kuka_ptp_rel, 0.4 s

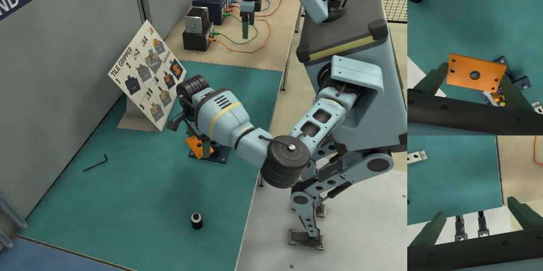R joints 139 36 -82 112 -65 103 -101, 409 -139 256, 0 0 -100, 0 -100 0, 110. L joints 126 74 -88 108 96 -100 -101, 449 420 145, 0 0 -100, 71 -71 0, 92. Torso joints 403. Base. Camera 176 1073 880, 26 -66 -70, -95 -30 -7

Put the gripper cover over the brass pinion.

R: PTP_REL {A1 0.06, A2 -0.04, A3 0.03, A4 -0.01, A5 0.04, A6 0.03, A7 0.05}
L: PTP_REL {A1 1.15, A2 -10.16, A3 0.46, A4 6.07, A5 3.26, A6 0.95, A7 46.48}
L: GRIP(81.7)
